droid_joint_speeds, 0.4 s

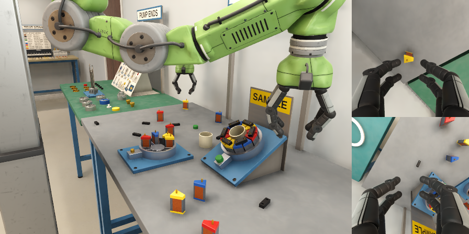R joints 45 -21 84 50 128 149 -53, 392 -461 1077, 11 9 -99, -65 76 0, 40, tips 18 -28 147, 18 28 147, -18 28 147, -18 -28 147. L joints 15 26 32 40 138 116 89, 617 354 977, 4 6 -100, -80 60 1, 40, tips 19 28 146, 18 -28 147, -18 -27 147, -18 28 146. Torso joints 848. Base. Camera -62 -785 1263, 46 83 -31, 88 -48 -1

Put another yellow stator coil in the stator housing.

[0.00, 0.00, 0.00, 0.00, 0.00, 0.00, 0.00, 0.68, 0.000, 0.000, 0.000, 0.000, 0.000, 0.000, 0.000, 0.000, 0.000, 0.000, 0.000, 0.000, 0.03, 0.19, -0.21, -0.13, 0.11, -0.18, 0.11, 0.68, 0.000, 0.000, 0.000, 0.000, 0.000, 0.000, 0.000, 0.000, 0.000, 0.000, 0.000, 0.000, 0.000, 0.000, 0.000, 0.000]
